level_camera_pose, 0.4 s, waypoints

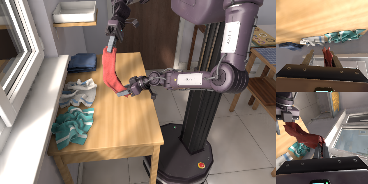R -121 436 818, -22 57 -79, -15 -82 -55, 4. L -80 664 814, -81 53 22, -32 -9 -94, 51. Base. Camera 1577, 0 64 77, 100 0 0
R470609454478557421485418445004 L480666454419553522468491406051 B500500500

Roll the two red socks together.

R470609454478556420485417446000 L484663452419554522463481409054
